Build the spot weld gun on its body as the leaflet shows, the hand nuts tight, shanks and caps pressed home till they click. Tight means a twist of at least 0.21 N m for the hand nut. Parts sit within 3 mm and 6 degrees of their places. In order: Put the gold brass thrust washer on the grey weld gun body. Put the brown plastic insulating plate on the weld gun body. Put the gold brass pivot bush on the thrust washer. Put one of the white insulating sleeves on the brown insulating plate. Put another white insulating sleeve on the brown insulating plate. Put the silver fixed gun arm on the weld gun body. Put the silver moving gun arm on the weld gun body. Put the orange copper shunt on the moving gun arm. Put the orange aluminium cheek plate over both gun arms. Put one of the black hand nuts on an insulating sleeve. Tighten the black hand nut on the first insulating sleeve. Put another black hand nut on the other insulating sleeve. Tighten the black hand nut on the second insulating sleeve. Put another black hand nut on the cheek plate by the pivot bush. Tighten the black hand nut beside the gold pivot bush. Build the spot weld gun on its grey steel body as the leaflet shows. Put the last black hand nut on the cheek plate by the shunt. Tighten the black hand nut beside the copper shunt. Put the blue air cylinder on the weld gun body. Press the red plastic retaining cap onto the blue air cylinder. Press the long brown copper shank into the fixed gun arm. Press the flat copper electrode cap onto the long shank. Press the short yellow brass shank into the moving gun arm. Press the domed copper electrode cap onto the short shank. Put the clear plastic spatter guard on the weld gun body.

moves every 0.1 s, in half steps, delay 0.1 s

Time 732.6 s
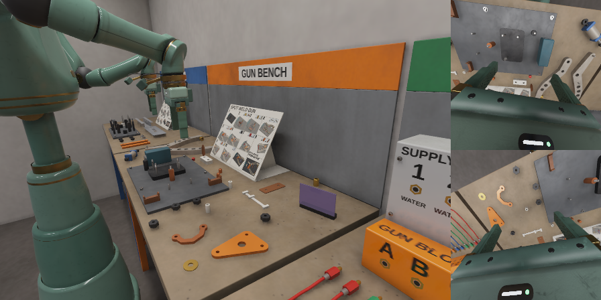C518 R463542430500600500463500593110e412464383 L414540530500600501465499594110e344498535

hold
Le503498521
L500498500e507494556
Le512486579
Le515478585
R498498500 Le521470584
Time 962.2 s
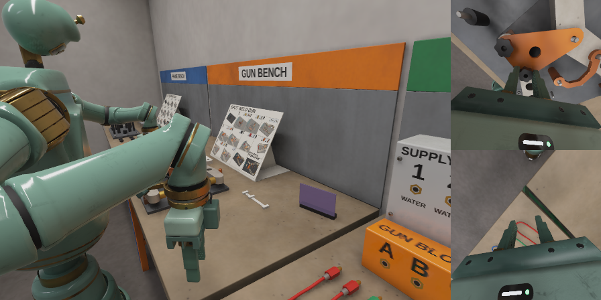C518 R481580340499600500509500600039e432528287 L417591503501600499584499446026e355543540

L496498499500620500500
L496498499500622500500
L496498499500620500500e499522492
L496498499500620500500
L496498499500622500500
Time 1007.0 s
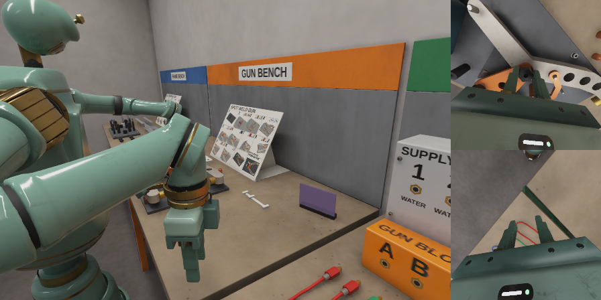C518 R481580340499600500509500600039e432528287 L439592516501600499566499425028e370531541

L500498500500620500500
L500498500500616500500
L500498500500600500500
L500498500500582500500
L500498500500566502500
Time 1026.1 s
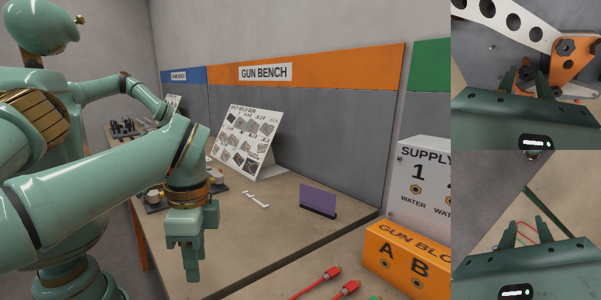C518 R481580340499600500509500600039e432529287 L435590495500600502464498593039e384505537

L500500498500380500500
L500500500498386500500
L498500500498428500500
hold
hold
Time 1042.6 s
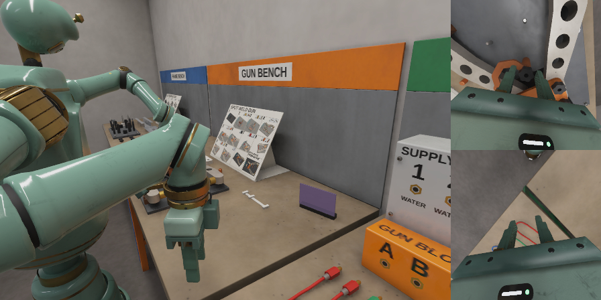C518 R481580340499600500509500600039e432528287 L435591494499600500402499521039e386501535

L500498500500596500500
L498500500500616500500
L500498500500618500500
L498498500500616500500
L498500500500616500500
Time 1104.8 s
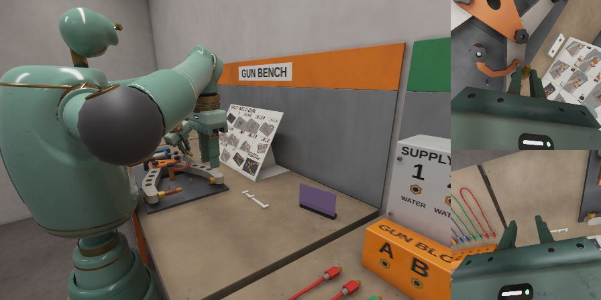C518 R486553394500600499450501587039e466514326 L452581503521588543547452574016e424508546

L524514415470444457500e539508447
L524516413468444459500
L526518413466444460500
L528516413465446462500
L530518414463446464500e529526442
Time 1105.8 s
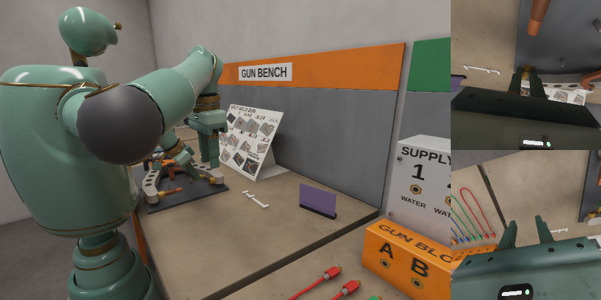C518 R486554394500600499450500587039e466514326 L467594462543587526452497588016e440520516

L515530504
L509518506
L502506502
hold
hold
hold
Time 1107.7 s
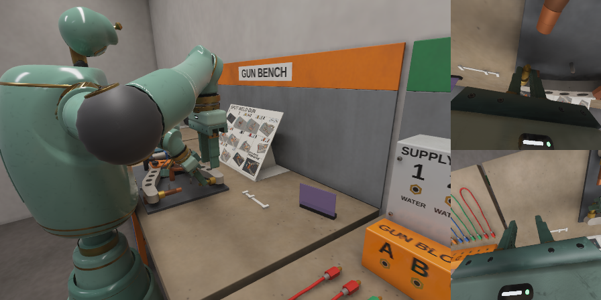C518 R486553394500600499450500587039e466514326 L472598465543586526452498588016e439524519

L509498506
L507498505
L509498506
L513500508
L514500512
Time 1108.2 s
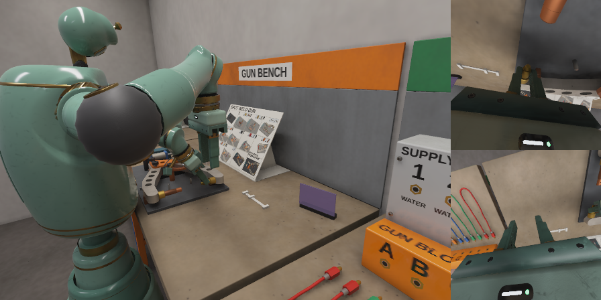C518 R486553394500600499450500587039e466514326 L473598466543587525452498588016e438524519

L518500515
L500500500500500500500
L498500500502500498500
hold
hold
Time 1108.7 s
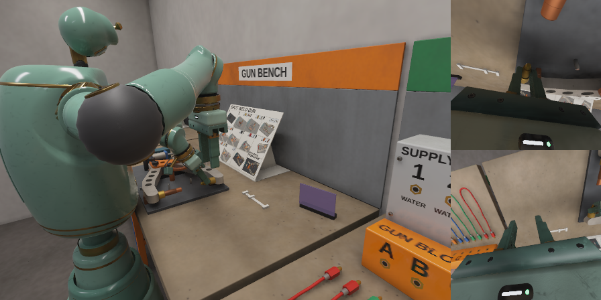C518 R486554394500600499450500587039e466514326 L474598466543587525452498588016e438524520

L498500502
hold
L498500502500500500514
L498500502500500498511
hold
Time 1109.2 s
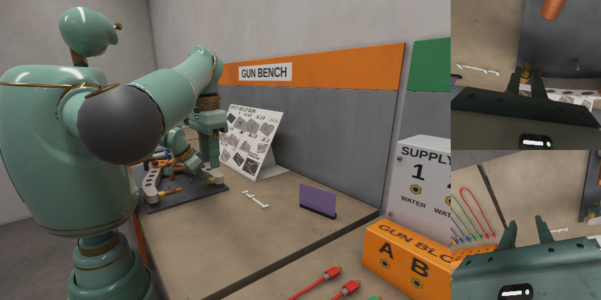C518 R486553394500600499450500587039e466514326 L474598467544586525452498588027e438524520

hold
hold
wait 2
R498508526500500500504 L490478498
R499518557 L478456501
R499526581500500500497 L465448527500498502500
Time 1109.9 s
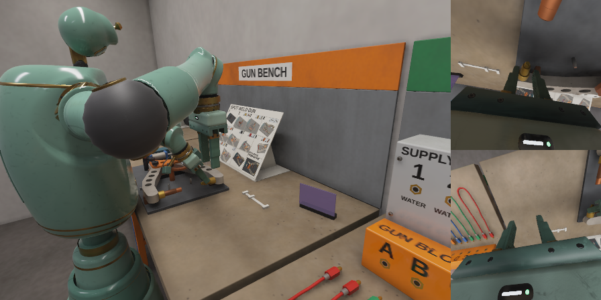C518 R486555400500600499450501587043e471510330 L471594466544586525452499588027e438521520

R499530595 L458450558499498504500
R498532605 L451456577497500508500
R497530607 L450464587494500509500
R498532605 L452470590494500511500
R498534605 L452472590496500514500e428484598
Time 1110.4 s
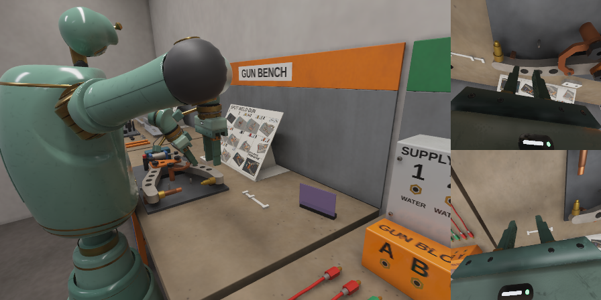C518 R486564426499600498450501587040e490499356 L459583486539590522452499588027e427510542

R497534607 L452474588496498514500
R497534607 L454474590494498513500
R496532605502502498500 L450474589494500513500
R496530603 L446476589494500513500
R496530603 L442476586494498511500
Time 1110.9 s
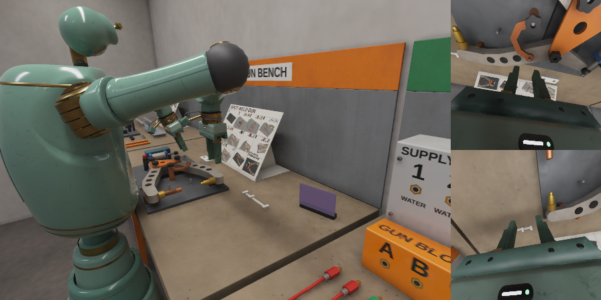C518 R485572451500600498451502587040e497499381 L447576507529594517452499588027e408508561

R496532603 L440474584494498511500
R496532605 L437472579494500513500
R496532605 L431472578494500513500
R496534603502502500500 L429472576496500514500
R496540601 L426472573496500514500
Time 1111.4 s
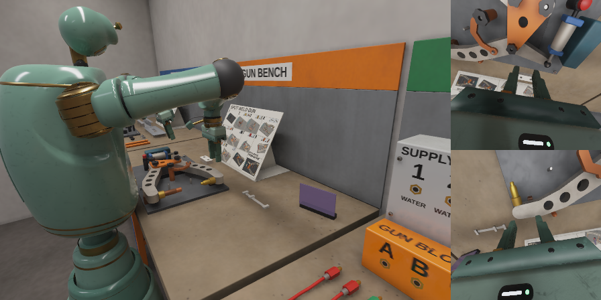C518 R484582482499600498452501588040e496507414 L428568530518598511452499588027e366507574

R499544595 L424472571494500513500
R499546587 L422472571494498513500
R499546561 L422472571494498513500
R501544533 L422472569494500513500
R502540512 L420474568496500514500
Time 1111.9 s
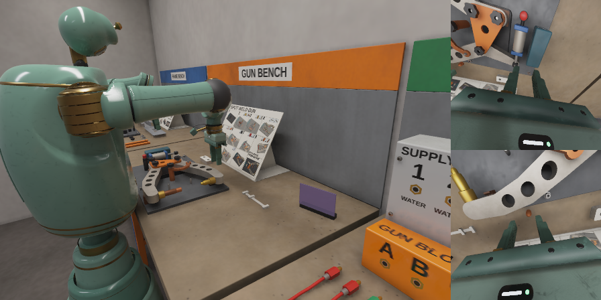C518 R483594500499600498452501588040e488518432 L408561549508600505452500588027e336514570

R501536504 L418474568496500514500
R500522500 L419474566496500512500
L423476563496500510500
L435480551
L452486537
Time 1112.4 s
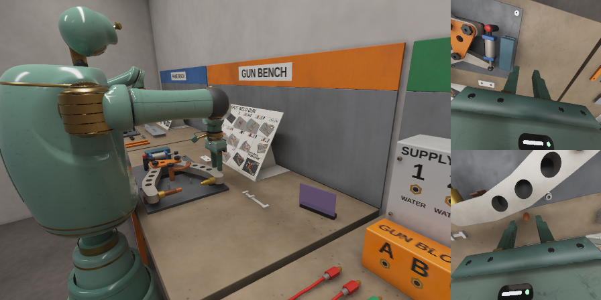C518 R483600501499600499452501588040e487522433 L388554565501600501453500588027e319521561

L472492522
hold
hold
hold
R504514503502500500500
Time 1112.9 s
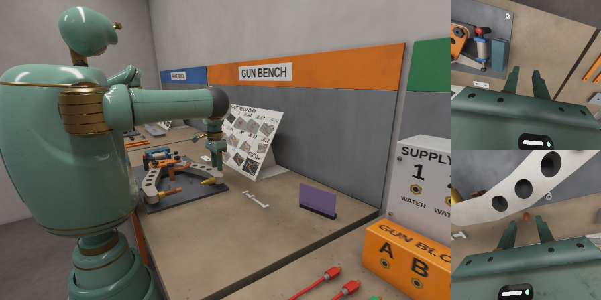C518 R483600501499600499452501588040e487522433 L385553568500600501453499588027e317521559

R506530503
R504538501
R502534498
R500526498
R500516500
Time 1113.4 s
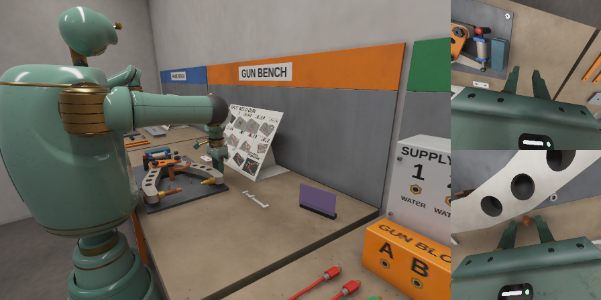C518 R484608501499600500452500588040e486528433 L385553568500600501453499588027e317521559

R498508500
hold
hold
hold
R500498500500500498460
hold
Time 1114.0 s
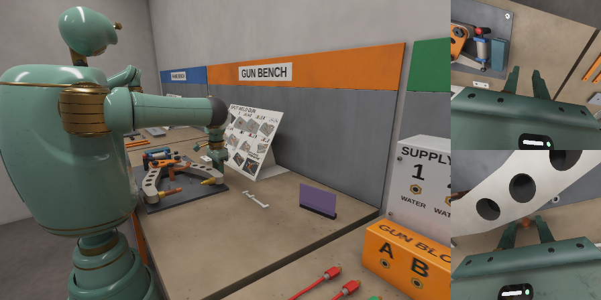C518 R484609501499600500452500588040e486528434 L385553568500600501453499588027e317521559

hold
hold
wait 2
R505480493500506500500
R514460486500516500500
R529454472500536502500
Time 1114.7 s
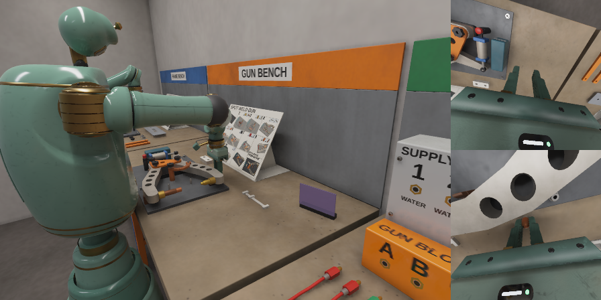C518 R486605500500600500457500590015e488525432 L385553568500600501453499588027e317521559

R539460460500554502500
R546468453500564500500
R548474451500566500500e523464459
R548488451500562502500e518472462
R544504454498556502500
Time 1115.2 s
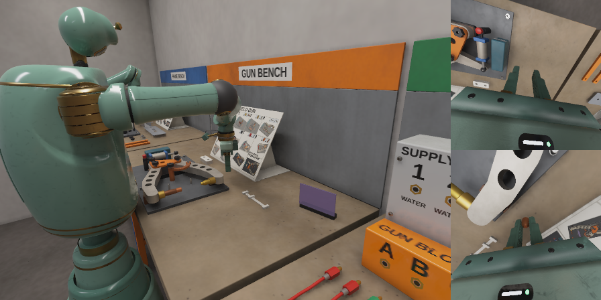C518 R498598488500600500511500599015e494516421 L385553568500600501453499588027e317522559

R529520470498536500500
R514530486500514500500
R503534496500504500500
R500530500
R500516500
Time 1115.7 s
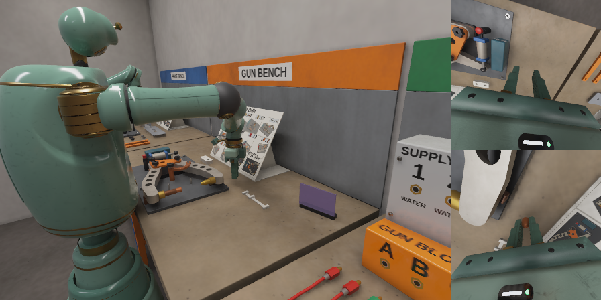C518 R502604484499600500528501596015e495519419 L385553568500600501453499588027e317521559

hold
hold
hold
R500500500
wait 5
R498504500
R498510500
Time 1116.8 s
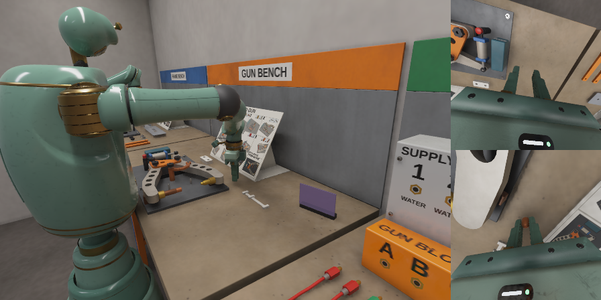C518 R502606484499600500528500596015e495520419 L385553568500600501453499588027e317521559

R500512498
R502512498
R500512498
R498510500
R500508500
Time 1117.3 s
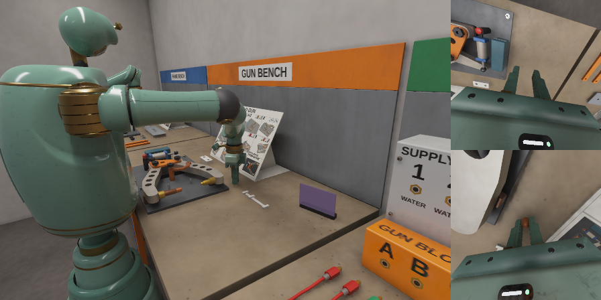C518 R502609484499600500528500596015e494522420 L385553568500600501453499588027e317521559

R500498500
hold
hold
R498500498
hold
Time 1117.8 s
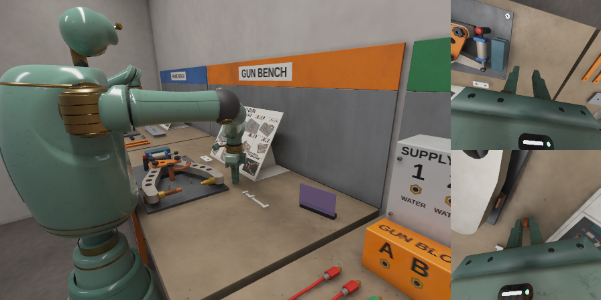C518 R502609484499600500528500596015e494522420 L385553568500600501453499588027e317521559

hold
R500500500500500500514
R500500500500500500511
hold
hold
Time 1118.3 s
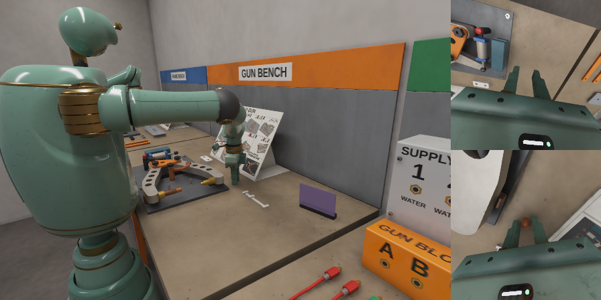C518 R502609484499600500528500596026e494523420 L385553568500600501453499588027e317521559

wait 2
R498474498
R499452496504502501514
R501444494517514509500
R503450492529528521500
R508462487538536530500
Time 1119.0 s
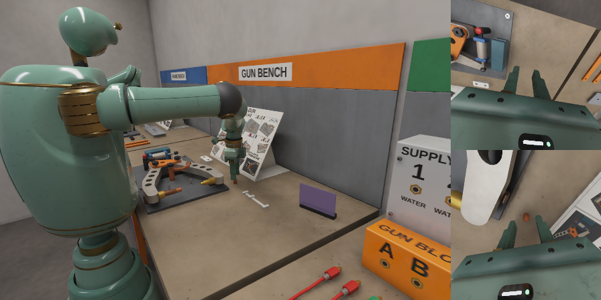C518 R502600483495600508535494594040e498517410 L384553568500600501453499588027e317521559

R509476481541540535500
R511486480542540539500
R511492480540538543500
R511492480537536546500
R512492478537534550500
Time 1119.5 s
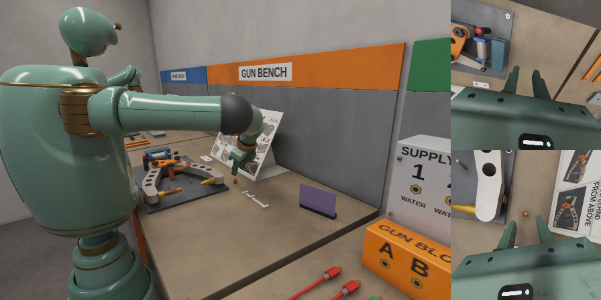C518 R504595478472583548569483570040e499528385 L385553568500600501453499588027e317521559

R512498478535532550500
R511506481531526547500e474574457
R503518494521516534500e475572482
R495530507513508520500e479560503
R492532515507504509500e484546514
